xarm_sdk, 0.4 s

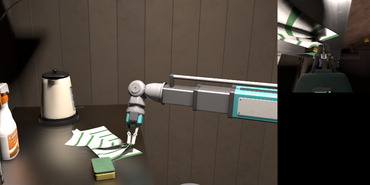R 373 -595 954, 49 23 -84, -51 86 -6, 2. Camera 1208 135 1486, -73 -61 -30, -64 77 0
arm.set_servo_cartesian([373.3, -595.3, 953.9, -175.7, 32.4, -146.7])
arm.set_gripper_position(29)

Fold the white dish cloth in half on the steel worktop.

arm.set_servo_cartesian([369.7, -585.9, 929.8, -179.7, 15.5, -153.4])
arm.set_gripper_position(61)
